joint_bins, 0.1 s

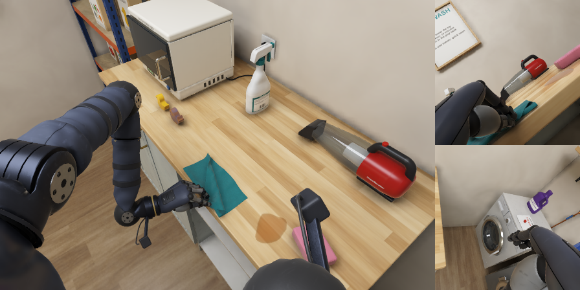R joints 111 7 -92 89 -106 86 -97, 546 74 1253, 0 0 -100, 100 0 0, 96, tips 15 -12 123, 21 106 124, 4 106 125, -13 107 122, -28 104 102. L joints -7 77 -82 115 -67 -102 146, 265 453 916, 67 35 -66, -59 -31 -75, 0, tips 13 -45 125, 22 -53 126, 2 -52 126, -13 -47 121, -28 -49 109. Torso joints 819. Camera 410 14 1651, -14 67 -73, 99 15 -5

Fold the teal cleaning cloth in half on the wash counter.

128 128 128 128 128 128 128 255 128 128 128 128 128 128 128 128 128 128 128 128 128 128 128 128 128 128 128 128 128 128 0 128 128 128 128 128 128 128 128 128 128 128 128 128 128 128 128
